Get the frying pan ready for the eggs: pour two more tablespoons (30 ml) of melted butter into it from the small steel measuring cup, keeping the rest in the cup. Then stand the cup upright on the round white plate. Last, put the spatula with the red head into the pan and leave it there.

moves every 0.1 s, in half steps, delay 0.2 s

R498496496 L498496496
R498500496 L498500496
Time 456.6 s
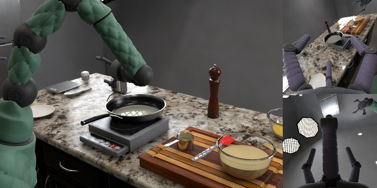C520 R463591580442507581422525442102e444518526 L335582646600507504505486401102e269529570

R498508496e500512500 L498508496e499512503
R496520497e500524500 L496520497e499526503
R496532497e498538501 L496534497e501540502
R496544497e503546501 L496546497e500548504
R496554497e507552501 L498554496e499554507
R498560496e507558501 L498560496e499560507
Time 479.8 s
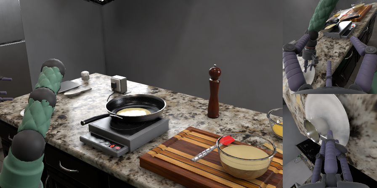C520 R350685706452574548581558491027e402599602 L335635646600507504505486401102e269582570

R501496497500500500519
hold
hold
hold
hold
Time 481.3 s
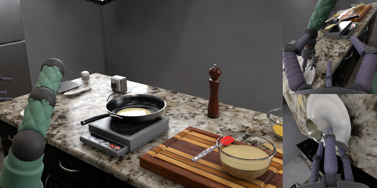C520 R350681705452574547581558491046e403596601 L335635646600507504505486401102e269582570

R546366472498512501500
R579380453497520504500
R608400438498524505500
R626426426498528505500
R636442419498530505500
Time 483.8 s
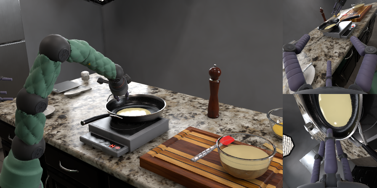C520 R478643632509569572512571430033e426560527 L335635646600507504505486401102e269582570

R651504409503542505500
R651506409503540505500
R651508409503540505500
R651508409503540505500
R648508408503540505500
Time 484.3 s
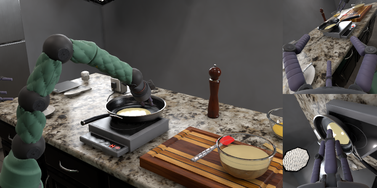C520 R508645615525569568489572431033e430561529 L335635646600507504505486401102e269582571

R648510408505540504500
R648512408505538504500
R648514408504536503500
R648518408504536503500
R647520409504534503500
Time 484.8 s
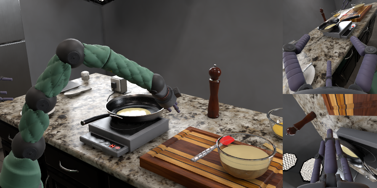C520 R538647597539569561469573439033e441566531 L335635646600507504505486401102e269582571

R641524412504532503500
R632528416504528503500
R614534428503524501500
R592536442503520501500
R562534459503516501500
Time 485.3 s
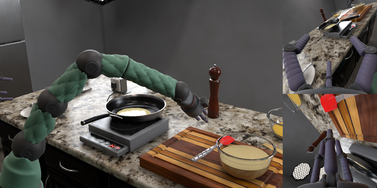C520 R566652581549569554455573448033e456577532 L335635646600507504505486401102e269582571

R536528475
R517518485
R505508493
hold
hold
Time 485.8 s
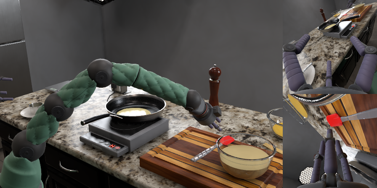C520 R574658576552568551451573452033e462583531 L335635646600507504505486401102e269582571

hold
hold
hold
hold
R495496498
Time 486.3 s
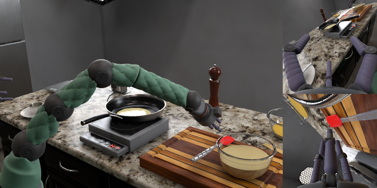C520 R574658576552568551451573452033e462583531 L335635646600507504505486401102e269582571

hold
hold
hold
hold
R496506497
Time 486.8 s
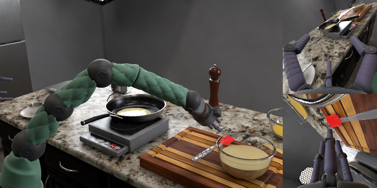C520 R574658576552568551451573452033e462583531 L335635646600507504505486401102e269582571

R496518497500502500500
R495536498
R494552501
R494562501
R496564500
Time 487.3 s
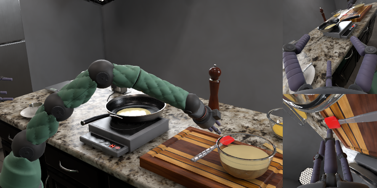C520 R573663576553568551451573453033e463585532 L335635646600507504505486401102e269582571

R496560497
R496552497
R496544497
R496534497
R496524497
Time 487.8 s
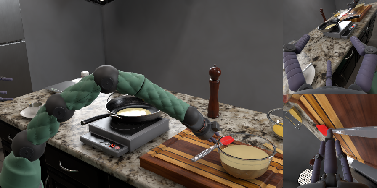C520 R573676576553568551451573453033e467590532 L335635646600507504505486401102e269582571

R499514498
R499506498
hold
hold
R498498496500502500482
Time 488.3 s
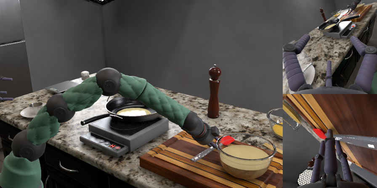C520 R573680577553568551451573453033e468592533 L335635646600507504505486401102e269582571

hold
hold
R497498499
hold
hold
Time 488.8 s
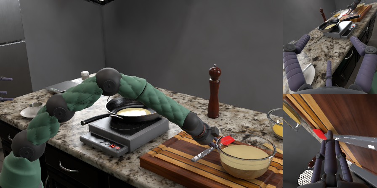C520 R573680576553568550450573453024e468592533 L335635646600507504505486401102e269582571

hold
hold
hold
hold
R498494496500500500505
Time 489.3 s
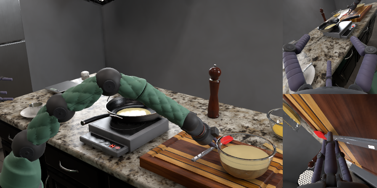C520 R573680577553568550450573453019e468591533 L335635646600507504505486401102e269582571

hold
hold
hold
hold
R499496498
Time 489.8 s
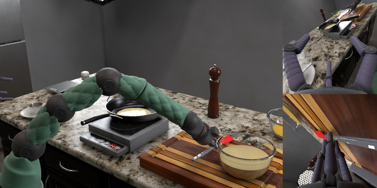C520 R573680576553569550450573453019e468591533 L335635646600507504505486401102e269582571

hold
hold
hold
hold
hold
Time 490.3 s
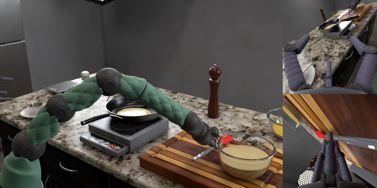C520 R573680577553569550450573453019e468592533 L335635646600507504505486401102e269582571

hold
hold
hold
hold
hold
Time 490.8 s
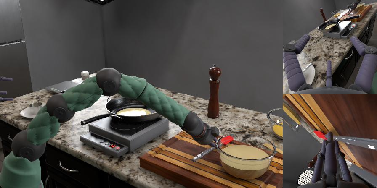C520 R573680577553569550450573453019e468592533 L335635646600507504505486401102e269582571

hold
hold
hold
hold
hold
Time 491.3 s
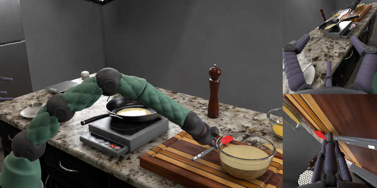C520 R573680577553569550450573453019e468592533 L335635646600507504505486401102e269582571

hold
hold
hold
hold
hold
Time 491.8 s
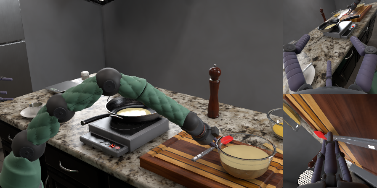C520 R573680576553569550450573453019e468592533 L335635646600507504505486401102e269582571

hold
hold
hold
hold
hold
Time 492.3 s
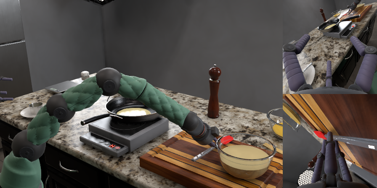C520 R573680576553569550450573453019e468592533 L335635646600507504505486401102e269582571

hold
hold
hold
hold
hold
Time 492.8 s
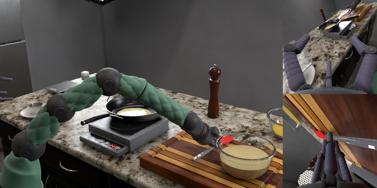C520 R573680576553569550450573453019e468592533 L335635646600507504505486401102e269582571

hold
hold
hold
hold
hold
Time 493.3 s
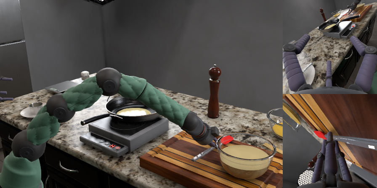C520 R573680577553569550450573453019e468592533 L335635646600507504505486401102e269582571

hold
R496484497
R496468497
R496436500
R490408503500498500500
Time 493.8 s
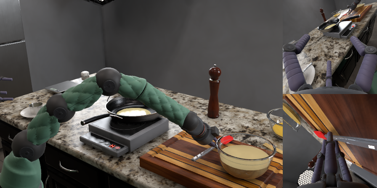C520 R573678576553568550450573453019e467591533 L335635646600507504505486401102e269582571

R480384513500494500500
R464372525500490500500
R443376543500484500500
R425390559500478500500
R409410572500474500500
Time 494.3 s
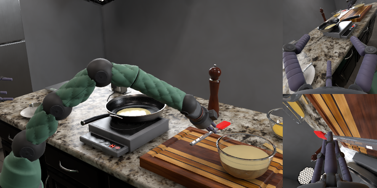C520 R568658580551568552453573451019e459580532 L335635646600507504505486401102e269582571

R398428582500470500500
R390444588500468500500
R385456591500466500500
R381468593501464502500
R379476593501464502500
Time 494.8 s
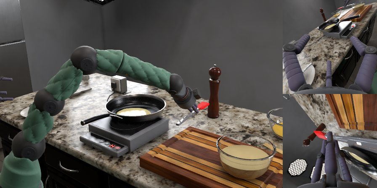C520 R549644597540568561464573442019e447570533 L335635646600507504505486401102e269582571

R380486595501464502500
R380492595500464500500
R380498595496464502500
R379504593493464504500
R381510593487468505500
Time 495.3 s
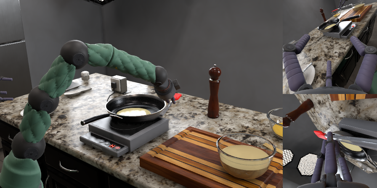C520 R525641617524569568478572434019e440566534 L335635646600507504505486401102e269582571

R380518591480470506500
R382528590477474503500
R386536585475476504500
R396550578477484503500
R408562570479490502500
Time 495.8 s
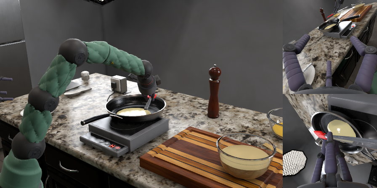C520 R501646635508578562491562422019e439566539 L335635646600507504505486401102e269582571

R427570555485496501500
R446572539489498501500
R464566523
R479558511
R489542505
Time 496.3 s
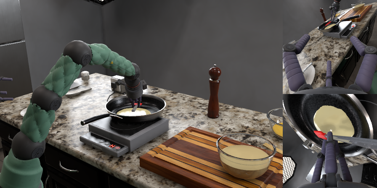C520 R487661647504585553494553415019e441570548 L335635646600507504505486401102e269581571

R496528500
hold
R498504496
hold
hold
